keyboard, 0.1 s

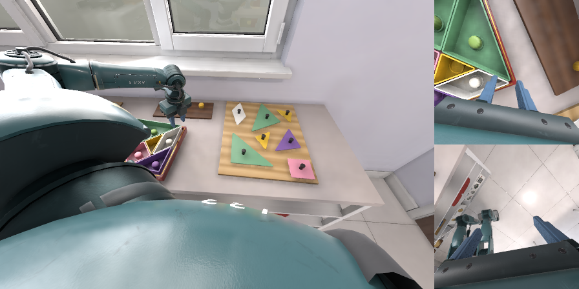R 461 216 -126, 0 100 0, 77 0 -64, 110. L -166 449 505, -14 98 13, 71 1 71, 40. Base. Head 40 50. Camera 526, 0 77 64, 100 0 0

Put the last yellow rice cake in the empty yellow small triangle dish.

L> d6 r1 w12 e4
